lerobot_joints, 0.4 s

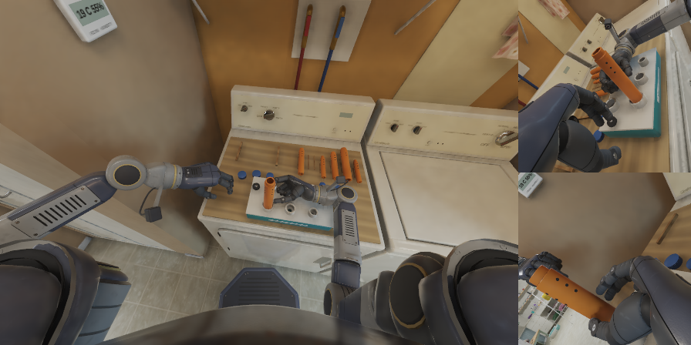R joints 26 3 -12 85 91 -94 -1, 371 -46 1059, -46 89 2, 89 46 -1, 31, tips 15 23 124, 24 69 125, 7 69 125, -10 43 56, -22 42 51. L joints 80 78 -101 123 105 -42 -40, 355 118 1101, 9 -26 -96, -33 90 -27, 35, tips 15 -22 125, 24 -72 126, 7 -72 126, -10 -40 66, -21 -39 60. Torso joints 715. Base. Head 0 55. Camera 104 1 1565, 57 0 -82, 0 -100 0
{"right_j1.pos": 25.6, "right_j2.pos": 2.6, "right_j3.pos": -11.8, "right_j4.pos": 85.2, "right_j5.pos": 90.9, "right_j6.pos": -94.4, "right_j7.pos": -1.4, "right_grip.pos": 33, "right_thumb_x.pos": 15.1, "right_thumb_y.pos": 22.8, "right_thumb_z.pos": 124.2, "right_index_x.pos": 24.0, "right_index_y.pos": 69.0, "right_index_z.pos": 125.2, "right_middle_x.pos": 6.7, "right_middle_y.pos": 69.1, "right_middle_z.pos": 125.1, "right_ring_x.pos": -10.5, "right_ring_y.pos": 43.0, "right_ring_z.pos": 56.1, "right_little_x.pos": -22.0, "right_little_y.pos": 42.2, "right_little_z.pos": 50.8, "left_j1.pos": 79.8, "left_j2.pos": 78.1, "left_j3.pos": -101.1, "left_j4.pos": 123.3, "left_j5.pos": 104.7, "left_j6.pos": -41.6, "left_j7.pos": -39.8, "left_grip.pos": 37, "left_thumb_x.pos": 15.0, "left_thumb_y.pos": -21.7, "left_thumb_z.pos": 124.6, "left_index_x.pos": 24.2, "left_index_y.pos": -71.7, "left_index_z.pos": 125.5, "left_middle_x.pos": 6.6, "left_middle_y.pos": -72.0, "left_middle_z.pos": 125.6, "left_ring_x.pos": -9.9, "left_ring_y.pos": -40.2, "left_ring_z.pos": 66.1, "left_little_x.pos": -21.4, "left_little_y.pos": -38.9, "left_little_z.pos": 59.6, "t1.pos": 715.0, "forward.pos": 0.0, "left.pos": 0.0, "turn_left.pos": 0.0, "pan.pos": 0.0, "tilt.pos": 55.0}

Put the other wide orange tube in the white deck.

{"right_j1.pos": 30.3, "right_j2.pos": 6.1, "right_j3.pos": -7.8, "right_j4.pos": 93.0, "right_j5.pos": 83.6, "right_j6.pos": -96.4, "right_j7.pos": 12.5, "right_grip.pos": 40, "right_thumb_x.pos": 14.8, "right_thumb_y.pos": 19.5, "right_thumb_z.pos": 124.2, "right_index_x.pos": 24.0, "right_index_y.pos": 73.6, "right_index_z.pos": 125.2, "right_middle_x.pos": 6.7, "right_middle_y.pos": 73.9, "right_middle_z.pos": 125.2, "right_ring_x.pos": -9.4, "right_ring_y.pos": 39.3, "right_ring_z.pos": 62.2, "right_little_x.pos": -21.0, "right_little_y.pos": 40.0, "right_little_z.pos": 57.6, "left_j1.pos": 79.8, "left_j2.pos": 78.1, "left_j3.pos": -101.1, "left_j4.pos": 123.4, "left_j5.pos": 104.7, "left_j6.pos": -41.6, "left_j7.pos": -39.8, "left_grip.pos": 37, "left_thumb_x.pos": 14.5, "left_thumb_y.pos": -21.1, "left_thumb_z.pos": 124.7, "left_index_x.pos": 24.3, "left_index_y.pos": -72.4, "left_index_z.pos": 125.5, "left_middle_x.pos": 6.6, "left_middle_y.pos": -72.0, "left_middle_z.pos": 125.7, "left_ring_x.pos": -9.9, "left_ring_y.pos": -40.2, "left_ring_z.pos": 65.8, "left_little_x.pos": -20.9, "left_little_y.pos": -39.5, "left_little_z.pos": 58.9, "t1.pos": 715.0, "forward.pos": 0.0, "left.pos": -0.1, "turn_left.pos": 0.0, "pan.pos": -0.1, "tilt.pos": 54.9}
